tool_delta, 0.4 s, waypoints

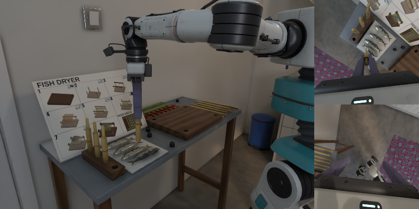R 746 149 1059, 0 100 0, 82 0 -57, 128. L -63 233 623, -1 100 -1, -4 1 100, 16. Base. Camera 412, 0 31 95, 100 0 0

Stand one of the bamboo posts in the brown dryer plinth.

R500500500 L392608508499499500484 B500500500
